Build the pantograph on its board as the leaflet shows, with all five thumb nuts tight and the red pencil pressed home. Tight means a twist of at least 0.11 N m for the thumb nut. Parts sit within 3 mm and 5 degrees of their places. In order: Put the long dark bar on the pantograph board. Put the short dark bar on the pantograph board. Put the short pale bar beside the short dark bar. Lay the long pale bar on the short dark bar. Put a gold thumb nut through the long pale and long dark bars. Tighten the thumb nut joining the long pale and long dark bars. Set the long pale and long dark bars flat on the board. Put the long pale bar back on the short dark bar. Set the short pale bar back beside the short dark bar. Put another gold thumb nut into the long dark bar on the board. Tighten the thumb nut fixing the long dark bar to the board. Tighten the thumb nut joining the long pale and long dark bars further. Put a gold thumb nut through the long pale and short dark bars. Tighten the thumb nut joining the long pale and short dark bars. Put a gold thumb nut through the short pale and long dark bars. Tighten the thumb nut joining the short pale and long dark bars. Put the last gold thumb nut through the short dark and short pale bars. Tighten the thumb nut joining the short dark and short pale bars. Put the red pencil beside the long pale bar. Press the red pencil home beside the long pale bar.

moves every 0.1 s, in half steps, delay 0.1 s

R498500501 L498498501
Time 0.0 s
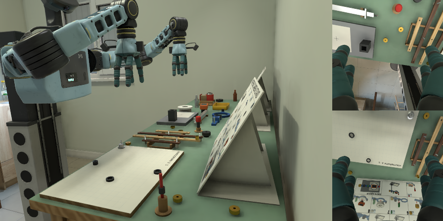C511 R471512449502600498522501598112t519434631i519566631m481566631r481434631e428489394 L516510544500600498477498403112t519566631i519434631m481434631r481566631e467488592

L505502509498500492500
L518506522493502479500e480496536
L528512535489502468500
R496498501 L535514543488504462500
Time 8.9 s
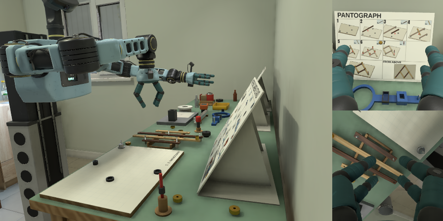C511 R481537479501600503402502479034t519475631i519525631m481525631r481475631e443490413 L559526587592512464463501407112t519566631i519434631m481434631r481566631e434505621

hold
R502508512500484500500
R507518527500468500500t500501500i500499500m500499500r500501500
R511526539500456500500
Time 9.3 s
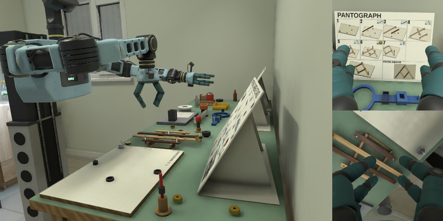C511 R481537480500600503403501475034t519475631i519525631m481525631r481475631e443490413 L559526587592512464463501407112t519566631i519434631m481434631r481566631e434505621

R512526542500452500500
R511526541501452497500
R511526539501452497500t500501500i500499500m500499500r500501500
R509526539501452497500
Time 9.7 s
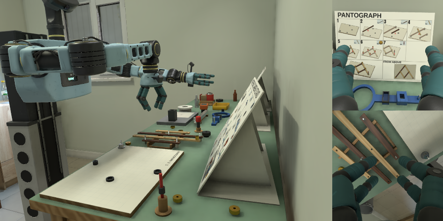C511 R484542487499600503414501449032t519476631i519524631m481524631r481476631e446492420 L559526587592512464463501407112t519566631i519434631m481434631r481566631e434505621

R509526539500450500500t500501500
R509526541500450500500
R509528541502452499500
R509528541501452497500t500499500
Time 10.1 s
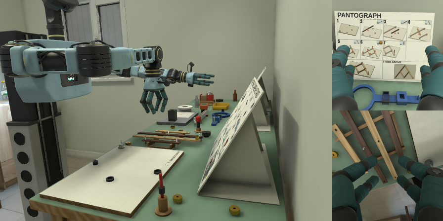C511 R485546493498600502429500429031t519477631i519524631m481523631r481477631e448494427 L559526587592512464463501407112t519566631i519434631m481434631r481566631e434505621

R507528542501452497500t500501500i500499500m500499500r500501500
R507526542501452497500t500501500
R509524541502454499500t500501500
R505516528502468499500t500499500
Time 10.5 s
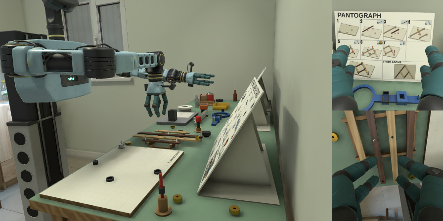C511 R487552501498600502455501410029t519478631i519523631m481523631r481477631e449495434 L559526587592512464463501407112t519566631i519434631m481434631r481566631e434505621

R502508514t500499500
R499502503
R497500499499498498500m500501500
Rr500499500
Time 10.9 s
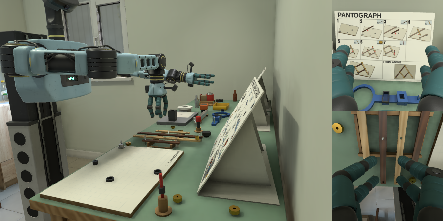C511 R488553503497600503465501406030t519477631i519523631m481523631r481477631e450496438 L559526587592512464463501407112t519566631i519434631m481434631r481566631e434505621

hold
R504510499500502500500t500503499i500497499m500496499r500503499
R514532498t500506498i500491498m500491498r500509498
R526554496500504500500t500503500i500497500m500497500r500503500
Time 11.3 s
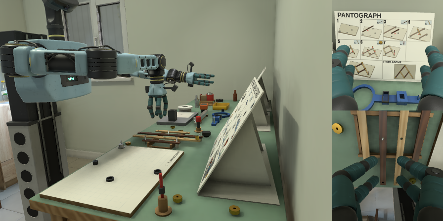C511 R489554503498600502465501406027t519478631i519521630m481521630r481478630e450496438 L559526587592512464463501407112t519566631i519434631m481434631r481566631e434505621

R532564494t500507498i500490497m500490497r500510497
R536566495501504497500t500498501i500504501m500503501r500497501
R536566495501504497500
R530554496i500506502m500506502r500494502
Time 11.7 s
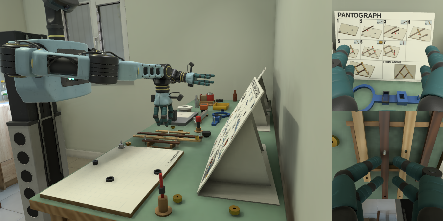C511 R494565503497600502463501407019t519482630i519517629m481517629r481483629e450501442 L559526587592512464463501407112t519566631i519434631m481434631r481566631e434505621

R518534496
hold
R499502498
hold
